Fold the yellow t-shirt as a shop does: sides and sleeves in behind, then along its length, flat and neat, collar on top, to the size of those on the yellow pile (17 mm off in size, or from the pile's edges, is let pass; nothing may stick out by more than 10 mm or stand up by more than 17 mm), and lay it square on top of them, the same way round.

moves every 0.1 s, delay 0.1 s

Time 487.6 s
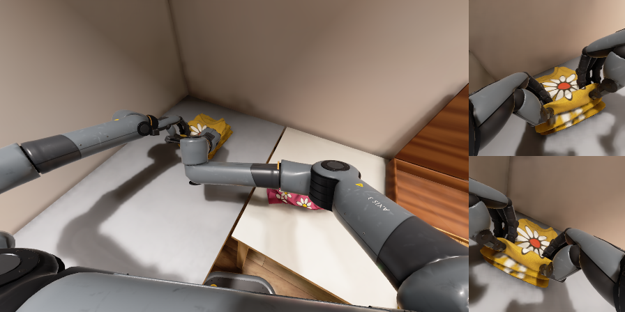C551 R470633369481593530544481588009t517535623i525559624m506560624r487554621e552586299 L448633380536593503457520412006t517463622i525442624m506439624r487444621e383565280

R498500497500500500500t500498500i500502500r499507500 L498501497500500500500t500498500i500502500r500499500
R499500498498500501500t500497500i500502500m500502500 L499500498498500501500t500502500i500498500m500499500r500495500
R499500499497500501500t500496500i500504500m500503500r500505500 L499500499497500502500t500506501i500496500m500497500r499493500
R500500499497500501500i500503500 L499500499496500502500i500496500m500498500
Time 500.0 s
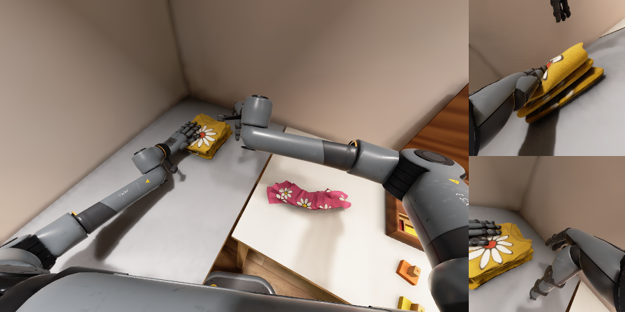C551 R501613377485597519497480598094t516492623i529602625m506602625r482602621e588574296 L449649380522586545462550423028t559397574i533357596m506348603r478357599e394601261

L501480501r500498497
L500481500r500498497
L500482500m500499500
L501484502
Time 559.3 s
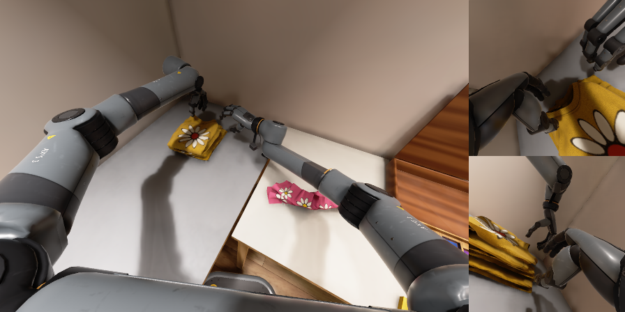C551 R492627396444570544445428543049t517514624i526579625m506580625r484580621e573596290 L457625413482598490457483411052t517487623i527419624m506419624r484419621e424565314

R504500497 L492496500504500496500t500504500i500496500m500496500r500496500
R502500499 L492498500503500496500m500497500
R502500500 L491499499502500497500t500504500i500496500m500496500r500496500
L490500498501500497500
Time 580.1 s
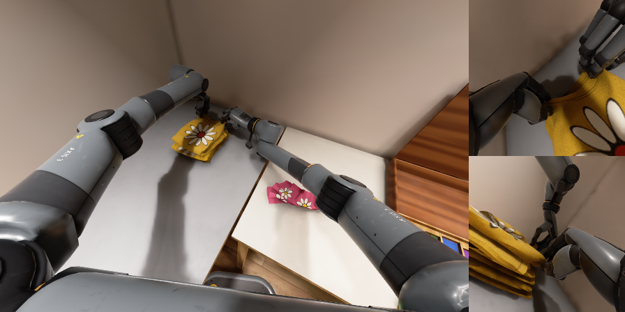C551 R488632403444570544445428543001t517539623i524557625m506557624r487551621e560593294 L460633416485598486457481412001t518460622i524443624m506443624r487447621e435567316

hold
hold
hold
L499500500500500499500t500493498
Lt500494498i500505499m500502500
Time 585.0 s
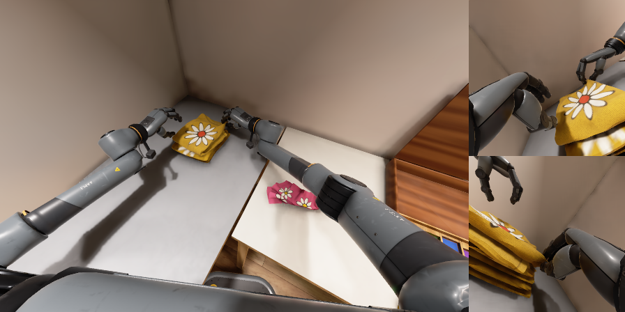C551 R489632403444570544445428543001t517539623i524556625m506557624r487551621e560593294 L441618377529577557466564431041t516482623i526424625m506424625r485424621e384592252

L490512486506499497500
L494512491505500497500
L496511495504500498500
L498512497502500499500
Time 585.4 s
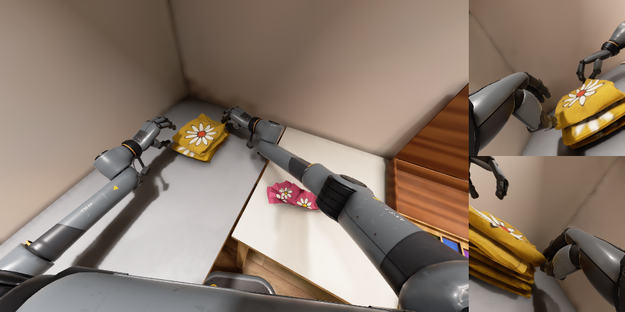C551 R489632403444570544445428543001t517539623i524556625m506557624r487551621e560593294 L436623371532569565469572438041t516482623i526424625m506424625r485424621e389600242

L498512497502500499500
L499514497
L500513498501500499500
L500508500
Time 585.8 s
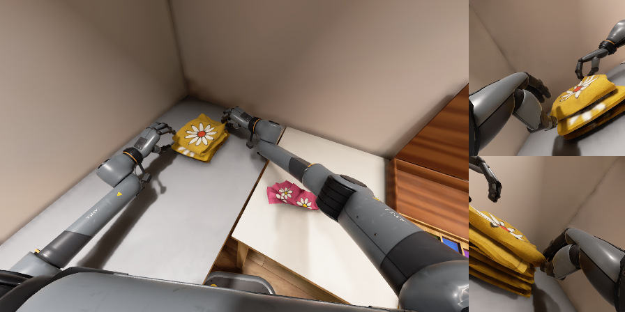C551 R489632403444570544445428543001t517539623i524556625m506557624r487551621e560593294 L436628370533566567471575441041t516482623i526424625m506424625r485424621e392604239

L500502500
hold
hold
L501501503501500500500
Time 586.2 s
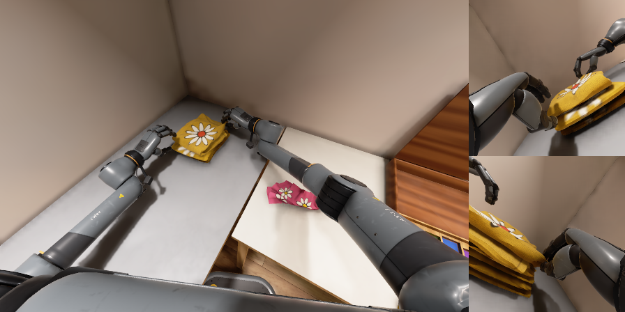C551 R489632403444570544445428543001t517539623i524556625m506557624r487551621e560593294 L436630369533566567471575441041t516482623i526424625m506424625r485424621e393604239

L503503507502501499500i500501500m500501500r500501500
L504504508503501498500
L504503507503501498500t500499500
L503503506503501499500m500501500
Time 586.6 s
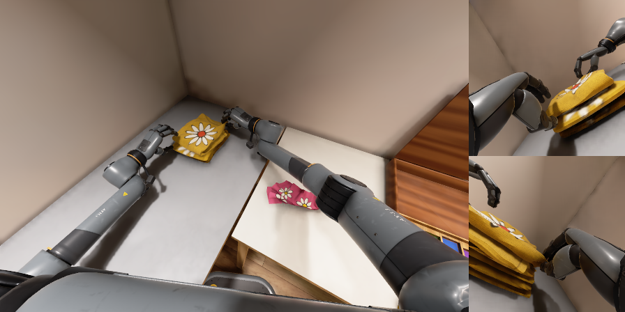C551 R489632403444570544445428543001t517539623i524556625m506557624r487551621e560593294 L437631372535563569472578444041t516482623i526425625m506425625r485425621e395606241

L503502506502501499500t500498500i500501500m500501500r500501500
L503503506502501499500t501497500i500502500m500501500
L502503505502501499500t501494499i500504499m500502499r500502500
L503502505502502500500t501494499i500505499m500503499r500502500
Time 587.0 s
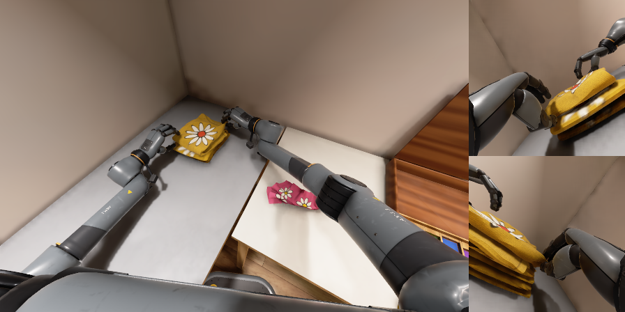C551 R489632403444570544445428543001t517539623i524556625m506557624r487551621e560593294 L438632375537560571472580447036t517478623i526426625m506426625r485426621e397608244

L502502505501502500500t500496500i500503500r500503500
L502501504501502499500t500496500i500502500m500502500
L502501504t499502501i500499501m500501501r500502500
L502501503500501500500m500499501r500505500
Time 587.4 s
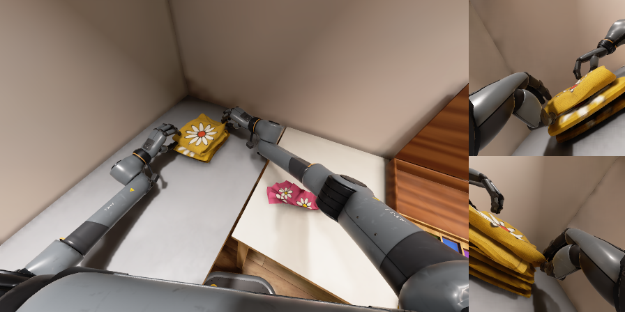C551 R489632403444570544445428543001t517539623i524556625m506557624r487551621e560593294 L439633377540559571471581449027t517473623i526430624m506429624r485428621e397608247

L501502502500501500500t500498500i500502500m500501500r500505500
L500503501t500499500i500504500m500504500r500503500
L500503501t500499500i500502500m500501500r500503500
L501502501t500496499i500503499m500502499r500503500
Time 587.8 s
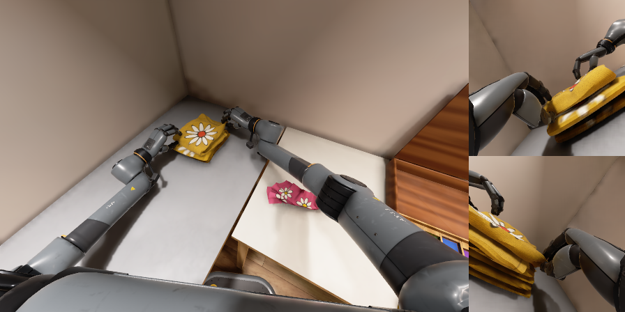C551 R489632403444570544445428543001t517539623i524556625m506557624r487551621e560593294 L440634377541558570471581449024t517472623i525432625m506431624r486433621e397608249

L501503501t500494499i500504499m500502499r500503500
L500503501t500495499
hold
L500501500t500498500r500501500
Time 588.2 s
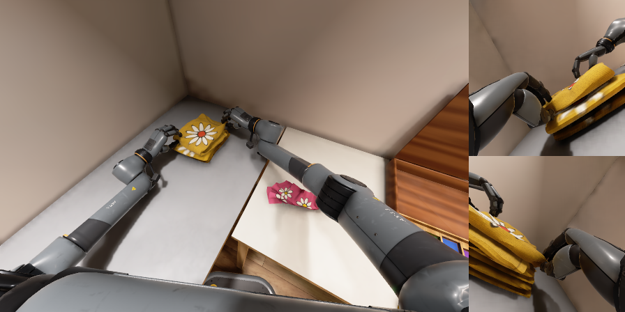C551 R489632403444570544445428543001t517539623i524556625m506557624r487551621e560593294 L440635378541558570471581449016t517467622i525436624m506433624r486436621e398608249

Li500501500m500501500r500502500
hold
Lt500499500i500502500m500502501
Lr500501500
Lt500498500i500502500m500502500r500501500
Li500502500r500502500
Lt500498500i500502500m500502500
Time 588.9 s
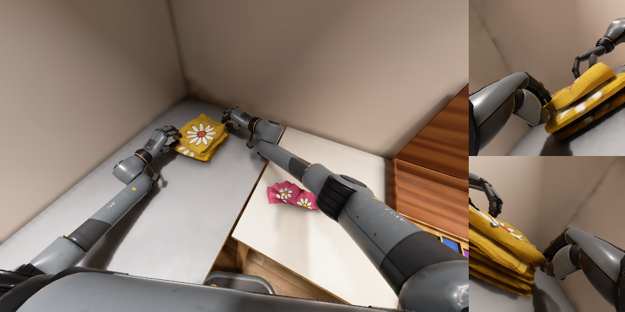C551 R489632403444570544445428543001t517539623i524556625m506557624r487551621e560593294 L440635378541558570471581449012t517464622i525437624m506435624r486439621e398608249

Lt500498500i500503500r500502500
Lm500502500
Lt500497499i500503499r500502500
Li500503499m500502499r500502500
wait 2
R499500500 L500500499m500501500
L500501497501499500500
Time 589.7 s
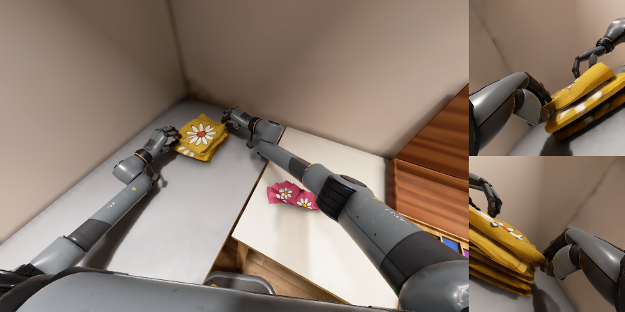C551 R489632403444570544445428543001t517539623i524556625m506557624r487551621e560593294 L440635378541558570471581449007t517462622i525440624m506438624r486442621e398608249

R498500501 L500501497501498500500
L501500497
R498499501 L501500497500498500500
L500500497500498499500
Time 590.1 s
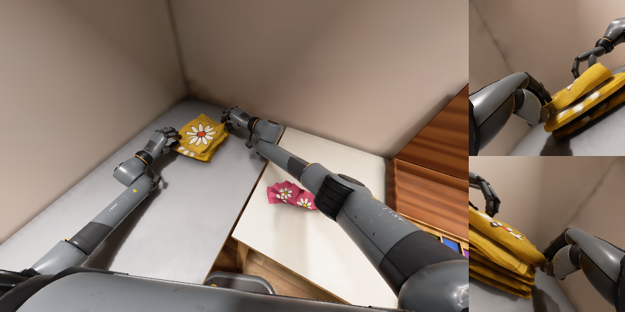C551 R488632403444570544445428543001t517539623i524556625m506557624r487551621e559593295 L440635377539558571472582450006t517462622i525440624m506438624r486442621e399609248

R498500500 L500500496501498499500
L500500496
R499500501 L501500497500498500500
R499500501 L500500497500498500500
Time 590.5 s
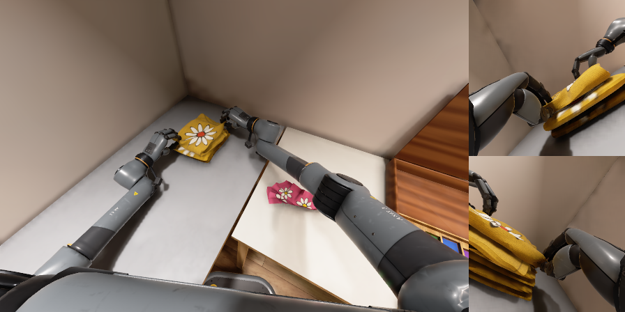C551 R487632403444570544445428543001t517539623i524556625m506557624r487551621e558593295 L440635375538557573474582449006t517462622i525440624m506438624r486442621e401611245

R498500501 L500500497501498500500
L500500497
R498499500 L501501497500499500500
R498499500 L500501497500498500500
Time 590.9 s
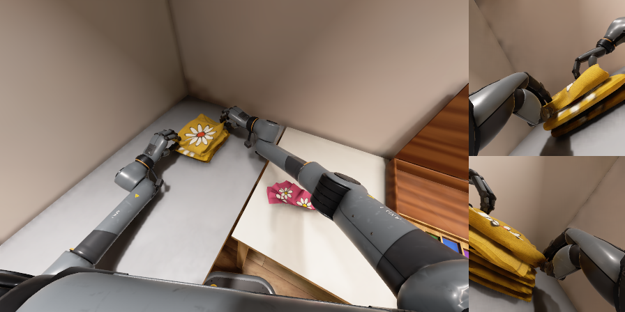C551 R487632404444570544445428543001t517539623i524556625m506557624r487551621e557592295 L440635374536556574475583449006t517462622i525440624m506438624r486442621e403613243

R498500501 L500500496
L500500496501498500500
hold
hold
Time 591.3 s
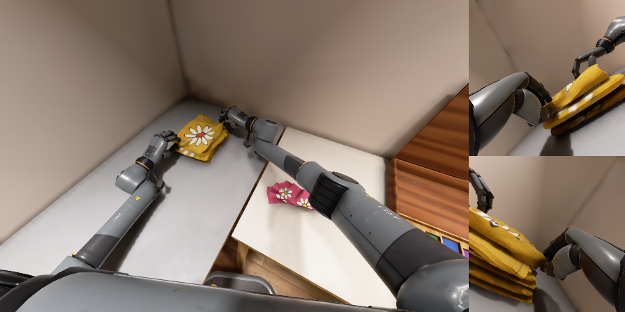C551 R486632404444570544445428543001t517539623i524556625m506557624r487551621e555592295 L440635373534556576477583449006t517462622i525440624m506438624r486442621e405614240

hold
R500500500 L501500499
L502500498500499499500
L502500498500498499500
L501500498500498500500
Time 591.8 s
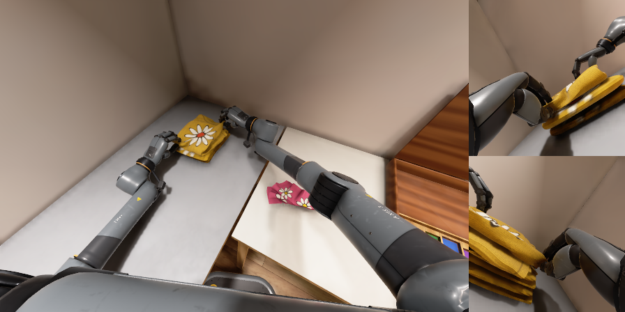C551 R486632404444570544445428543001t517539623i524556625m506557624r487551621e556592295 L440635372534555576478583449006t517462622i525440624m506438624r486442621e406615240

L501500498500498501500
R499500499 L501500498500498500500
L501500498500498500500
L502500498500498500500
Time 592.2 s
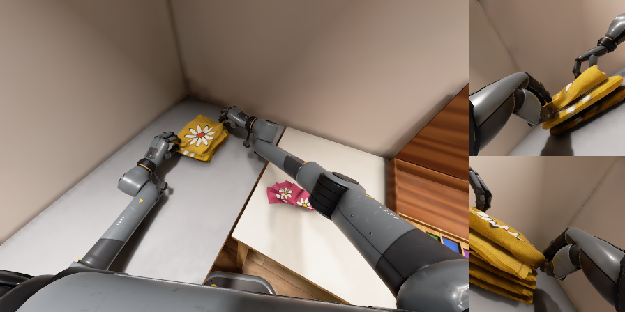C551 R486632404444570544445428543001t517539623i524556625m506557624r487551621e556592295 L440635372531556577479583448006t517462622i525440624m506438624r486442621e409616238

L502500498500498500500
L502500497500498500500
L501500497500498500500
L501500498500498500500
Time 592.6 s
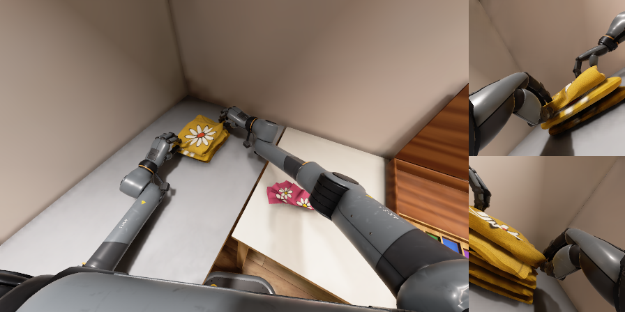C551 R486632404444570544445428543001t517539623i524556625m506557624r487551621e556592295 L441635371529556578481583448006t517462622i525440624m506438624r486442621e412618236

hold
hold
hold
R501500499
R503501498
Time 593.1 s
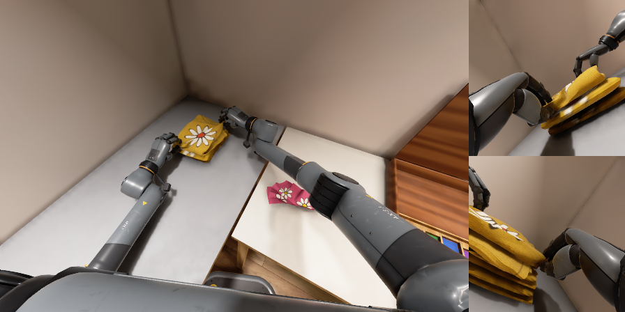C551 R486632404444570544445428543001t517539623i524556625m506557624r487551621e556592295 L441635370527556578482583448006t517462622i525440624m506438624r486442621e413618235

R504501498
R503501498
hold
hold
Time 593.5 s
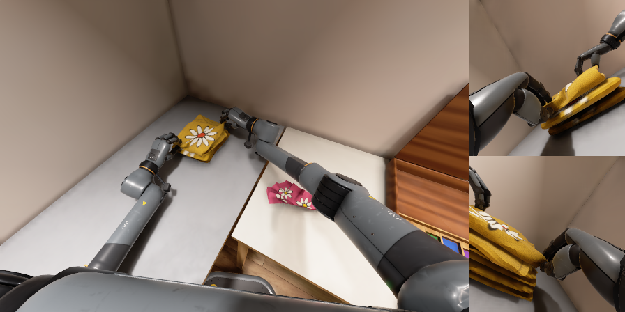C551 R487633403444570544445428543001t517539623i524556625m506557624r487551621e558593295 L441635370527556578482583448006t517462622i525440624m506438624r486442621e413618235

Rt501508498i500495498m500497499r500501500
R500499500t500500499i500500499m500501500r499506500
R500498501t500495501i500503500m500503500r499508500
R500498501m500502500
R499498501t499490501i501507501m500506500r499508500
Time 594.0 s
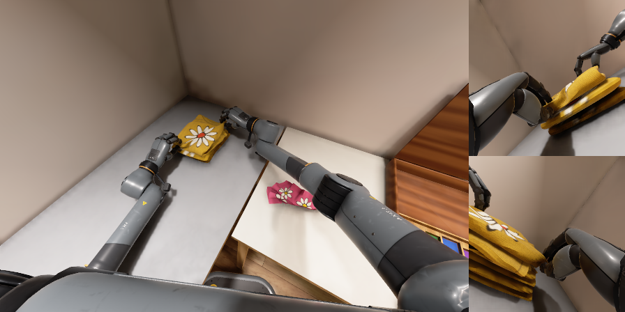C551 R487632403444570544445428543005t517537623i525558624m506559625r487557621e558593295 L441635371527556578482583448006t517462622i525440624m506438624r486442621e413618235

R499498501t500496500i500503500m500502500r500504500
R499497501t500493500i501506500m500506500r499507500
Rt500499500i500501500m500501500r500502500
R501498499t500494500i501506500m500506500r499506500
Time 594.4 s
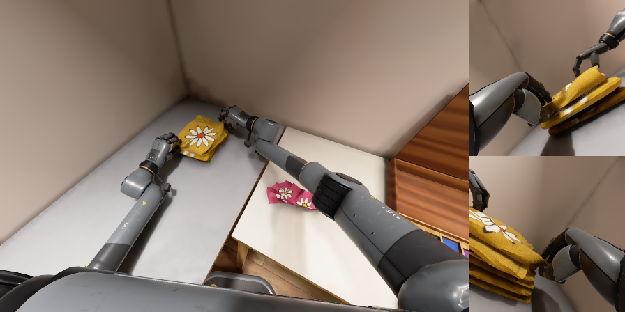C551 R487631404444570544445428543018t517530624i525564625m506564625r486564621e557592295 L441635370527556578482583448006t517462622i525440624m506438624r486442621e413618235

R502498498t500498500i500502500m500502500r500502500
R504498498t500495500i500505500m500505500r500505500
R506498496t500498500i500502500m500502500r500501500
R508499495t500495500i500504500m500504500r500504500
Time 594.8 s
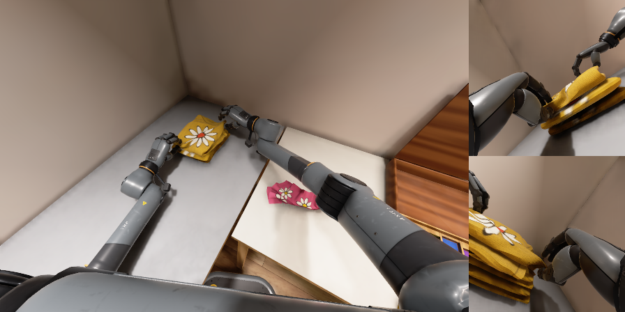C551 R488631403444570544445428543026t517526624i525568625m506568625r485569621e560593295 L441635370527556578482583448006t517462622i525440624m506438624r486442621e413618235

R508499495t500498500i500502500m500502500r500501500
R508499495t500496500i500504500m500504500r500504500
R508499494t500498500i500502500m500502500r500502500
R508499494t500497500i500503500m500503500r500503500
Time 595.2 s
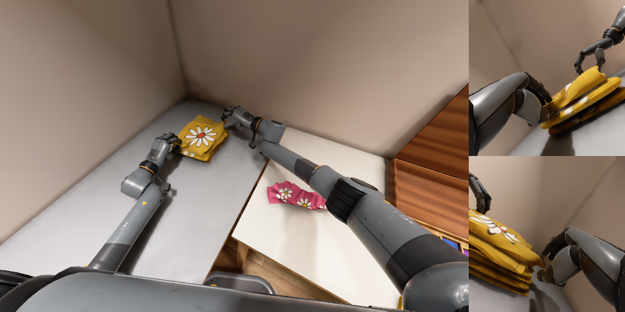C551 R491630401444570544445429543033t517522624i526572625m506572625r485572621e566594293 L441635370528556578482583448006t517462622i525440624m506438624r486442621e413618235

R507499493
R508499492499500499500t500498500r500502500
R508499491498500498500t500498500i500501500m500502500
R508500491498499497500i500501500m500501500
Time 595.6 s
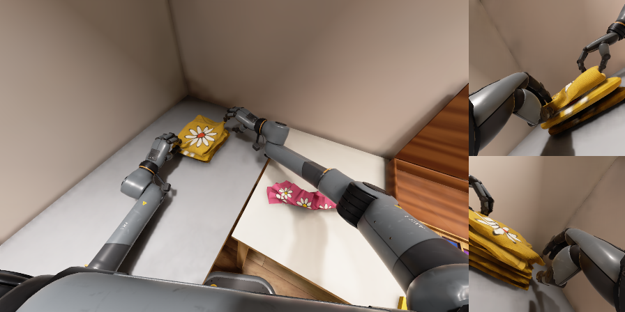C551 R495630398445571544444430544037t517520624i526574625m506574625r485574621e572595291 L441635370528556578482583448006t517462622i525440624m506438624r486442621e413618235

R507500490497499497500t500498500i500502500m500502500r500502500
R506499489497499496500
R506499488497499496500t500498500i500502500m500502500r500502500
R506499489497499496500
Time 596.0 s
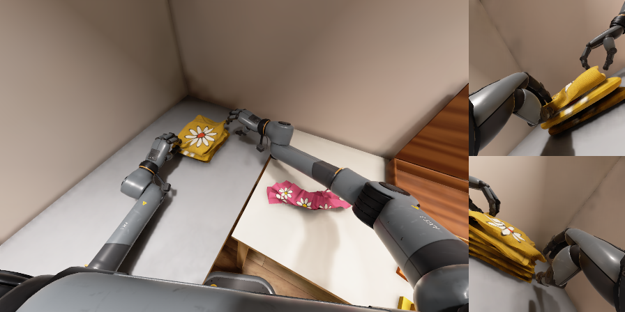C551 R498630393448576540440434546041t517518624i526576625m506576625r485576621e580593290 L441635370528556578482583448006t517462622i525440624m506438624r486442621e413618235

R505500488496498495500t500498500i500502500m500502500r500502500
R503500487495498494500t500498500i500502500
R502501486495498493500t500498500i500502500m500502500r500502500
R501501485495498492500t500497500i500502500m500502500r500503500
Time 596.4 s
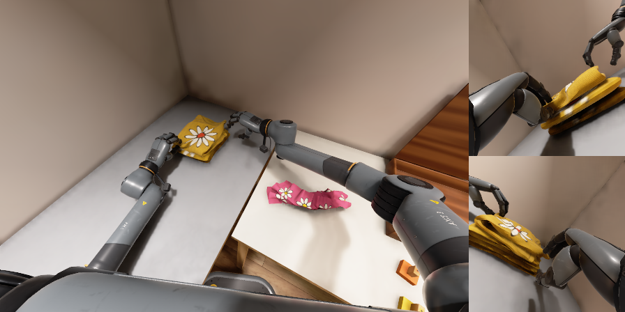C551 R500630387454582535434442549045t516516624i526578625m506578625r485578621e587587290 L441635370527556578482583448006t517462622i525440624m506438624r486442621e413618235

R501502484494497492500i500502500m500502500
R500502484493497491500t500497500i500503500m500503500r500503500
R499503483492497490500m500502500
R498503482492497489500t500496500i500504500m500504500r500503500
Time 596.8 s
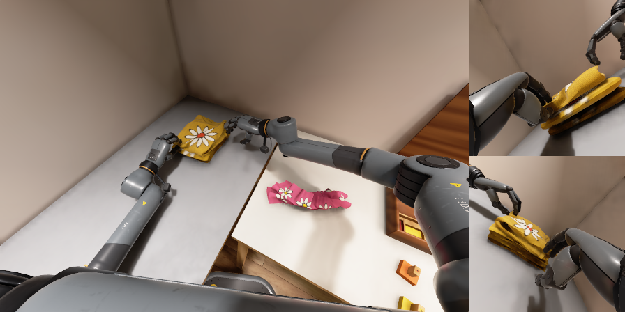C551 R500632380464590525426456550051t516513624i527580625m506581625r484581621e592575294 L441635370527556578482583448006t517462622i525440624m506438624r486442621e413618235

R499503483492497489500
R500502490495498493500i500502500m500502500
hold
R500500499
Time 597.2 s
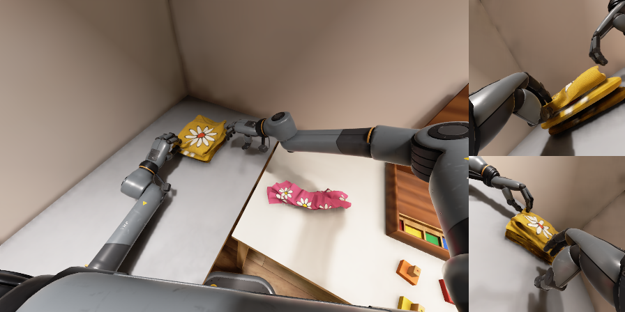C551 R501633374475595516419470551057t516510624i527583625m506584625r484583621e591559299 L441635371527556578482583448006t517462622i525440624m506438624r486442621e414618235

hold
R500500500
R498504501
R497508501501499501500
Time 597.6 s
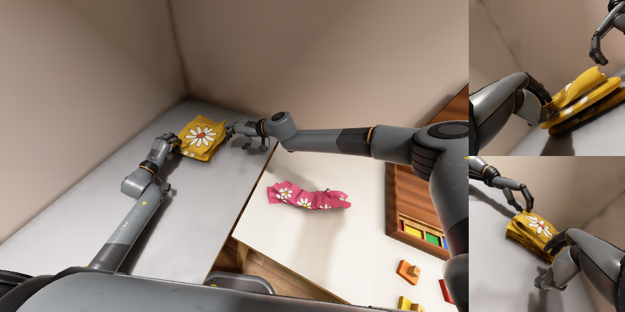C551 R501633374475595516419470551057t516510624i527583625m506584625r484583621e591559299 L441635370527556578482583448006t517462622i525440624m506438624r486442621e413618235

R497510501501498501500e497518499
R498509501501498501500
R498508501501498501500
R497506501501498501500
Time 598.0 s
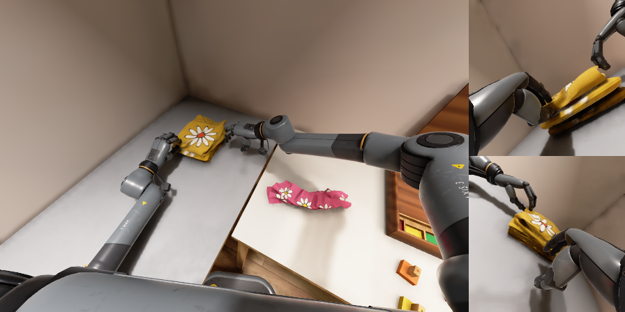C551 R499637375473595517419468549057t516510624i527583625m506584625r484583621e589565298 L441635370527556578482583448006t517462622i525440624m506438624r486442621e413618235

R497504502500498501500
R497504502500498501500
R497502501
R498501501501499501500
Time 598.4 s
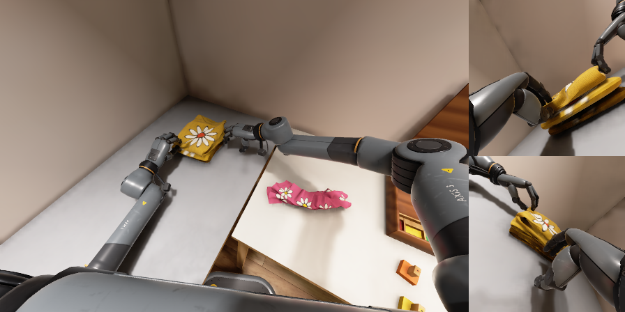C551 R498639375471594516418467546057t516510624i527583625m506584625r484583621e588568298 L441635370527556578482583448006t517462622i525440624m506438624r486442621e413618235

R498500502
R497501502500499501500
R497500502500499501500
R497501501500499500500
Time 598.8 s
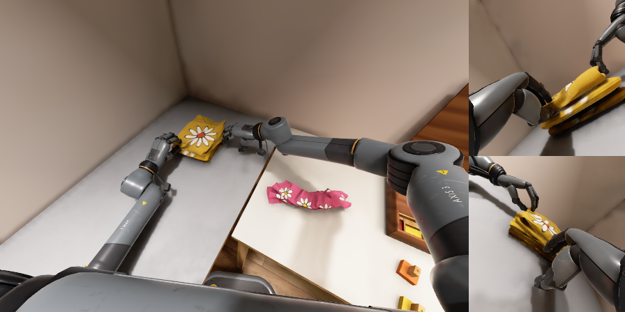C551 R497639376470594516417466545057t516510624i527583625m506584625r484583621e587570298 L441635370527556578482583448006t517462622i525440624m506438624r486442621e413618235

R498500501500499500500
R498500502501498500500
R498500502
R497500501500499501500
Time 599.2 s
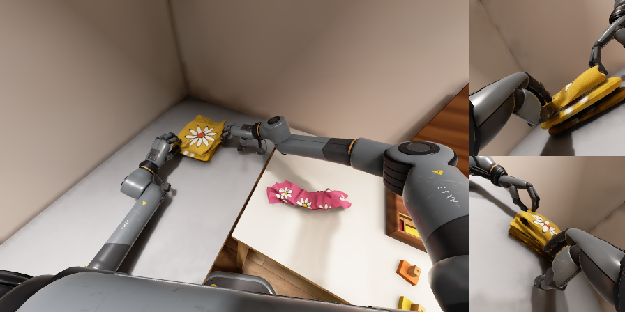C551 R496640377469594516416465542057t516510624i527583625m506584625r484583621e585571299 L441635370527556578482583448006t517462622i525440624m506438624r486442621e413618235

R497500502
R498500502500499500500
hold
hold
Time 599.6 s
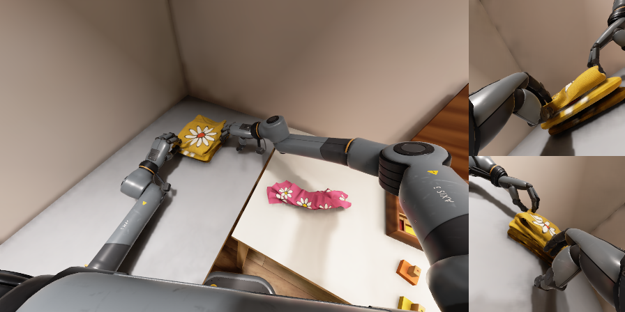C551 R495639377468594516416465541057t516510624i527583625m506584625r484583621e584572299 L441635370527556578482583448006t517462622i525440624m506438624r486442621e413618235

hold
R500500500501500501500
R499500501501500502500
R499501501501500502500
R498501501501500502500
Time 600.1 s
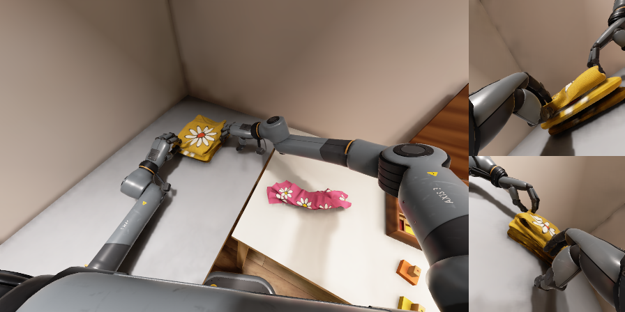C551 R495640378467593517417463541057t516510624i527583625m506584625r484583621e584573299 L441635370527556578482583448006t517462622i525440624m506438624r486442621e413618235

R498501501501499502500
R499500501501499502500
R499500501501500502500
R499500500501500502500
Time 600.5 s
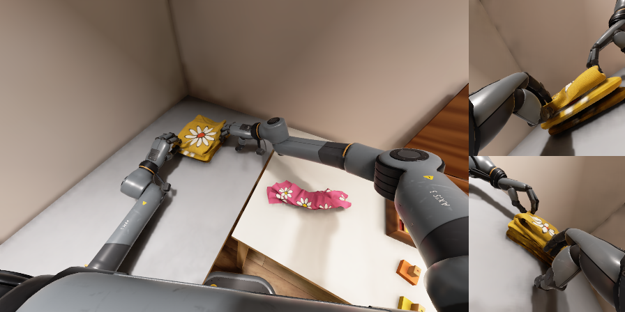C551 R494640378464592518417460540057t516510624i527583625m506584625r484583621e583575298 L441635370527556578482583448006t517462622i525440624m506438624r486442621e413618235

R498501500501499502500
R498500501501499502500
hold
R500500500500500501500
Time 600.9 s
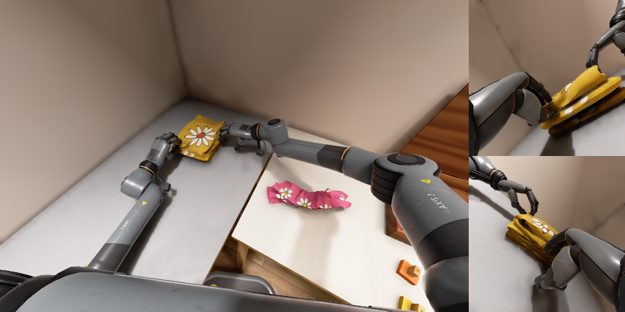C551 R493640379461590519418457538057t516510624i527583625m506584625r484583621e583578297 L441635370527556578482583448006t517462622i525440624m506438624r486442621e413618235

hold
hold
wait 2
R503500498500500499500 L501499501
R507499496 L501498502
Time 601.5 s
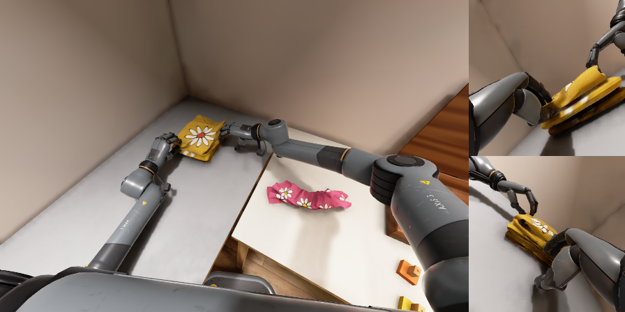C551 R493640379461590519419456538057t516510624i527583625m506584625r484583621e583579297 L441635370527556578482583448006t517462622i525440624m506438624r486442621e413618235

R509499496499501498500 L502497502t501500501i500501500r500499500
R508499496 L501497502t500506501i500497500m500498500r500495500
R507499496499501499500 Lt500510502i501494501m500496501r499492500
R507499496499501499500 L500498501t500508501i500496501m500497501r499494500
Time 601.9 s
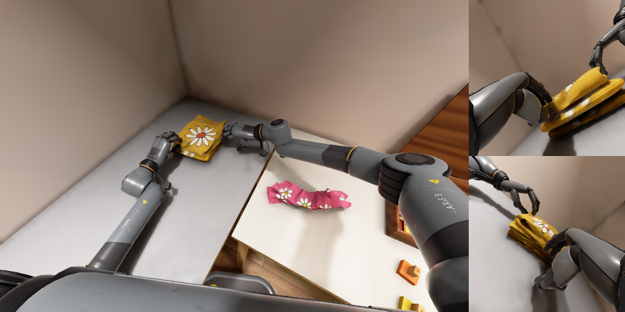C551 R496639377463591518418459539057t516510624i527583625m506584625r484583621e586576296 L442634371527556578482583448008t517463622i525440624m506438624r486441621e413619236

R506499497499500498500 L500497500t500509501i501494501m500495501r499493500
R504498498499500498500 Li500498500m500498500r500497500
R503498498500501499500 L499499498t500510501i501495500m500495500r500495500
R502498499500502499500 L497499497499500500500t500507501i500499500m500499500r500499500
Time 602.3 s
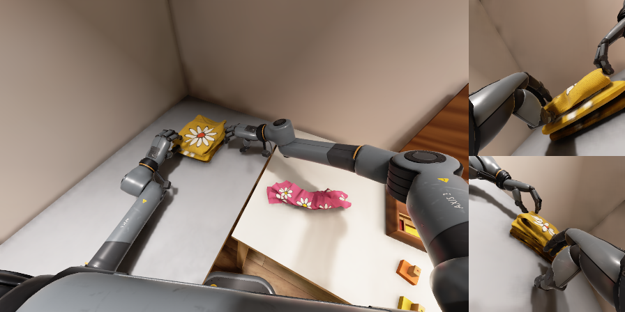C551 R499639376465592517417461541057t516510624i527583625m506584625r484583621e588574296 L442633372527555579482583448022t517472623i525433625m506433625r486433621e413618236

R502497499499502499500 L496498495498501500500t500511500i500495500m500495500r500495500
R502496500499503499500 L495499493498501501500t499509500i500498500m500499500r500498500
R502496500499504499500 L494499492498501501500t499512500i500495500m500495500r500495500
R501496499498504500500 L493499492498502501500t499509500i500498500m500498500r500498500
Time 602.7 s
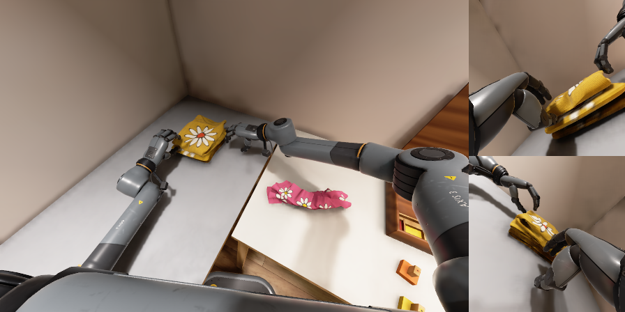C551 R500638375467593518418462544057t516510624i527583625m506584625r484583621e590572296 L440632370528557577481582446032t517478623i526429625m506429625r485429621e410617234

R502495500498505500500 L495497494498502501500t500503500i500496500m500495500r500496500
R502495499498506499500 L497496496498502501500t500498500i500497500r500497500
R502494500499506499500 L499493498497501501500t500499500i500495500m500495500r500495500
R501493500499507500500 L499490499496501501500
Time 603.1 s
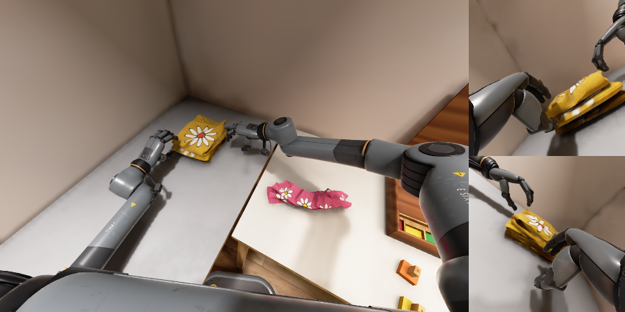C551 R501636375469593518422465551057t516510624i527583625m506584625r484583621e592568296 L438631367529560574478580444044t517485623i526425625m506425625r485425621e405613232

R501493500498508500500 L500486499496502502500t500503500i500495500m500496500r500496500
R501492500498508500500 L500483499495502502500t500501500i500498500m500498500r500498500
R502491500498509500500 L500482500494502503500t500505500i500495500m500495500r500495500
R502491501497509500500 L500483501494502503500t500502500i500498500m500498500r500498500
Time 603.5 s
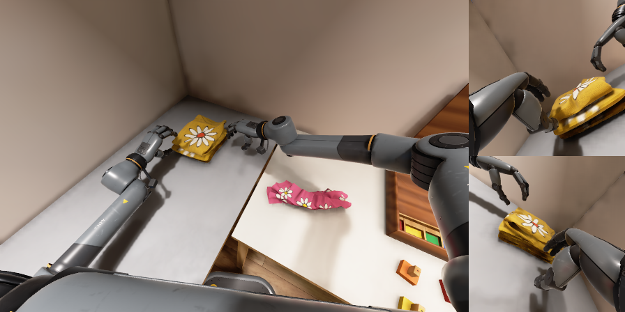C551 R501633375471594519428466560057t516510624i527583625m506584625r484583621e593563297 L438626366529566570475575439049t516486623i527420625m506420625r484420621e398608234

R502491501497510500500 L501486501494502502500t500506500i501494500m500494500r499494500
R501491501498511500500 L501490500495502502500t500502500i500498500m500498500r500498500
R501490501498511500500 L501494501495501503500t500507500i501494500m500493500r499493500
R501489501497511500500 L502497501495501503500t500502500i500498500m500498500r500498500
